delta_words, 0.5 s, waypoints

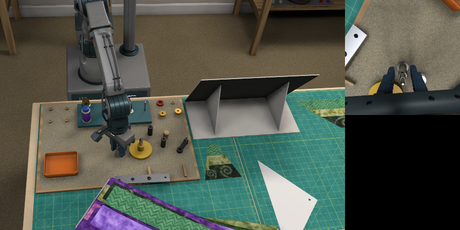R -81 1184 886, 0 100 0, -76 0 65, 30. Base. Camera 1223, 7 74 67, 100 -9 0

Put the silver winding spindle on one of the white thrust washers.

R left 1 down 2 near 1 close 22 B500500500
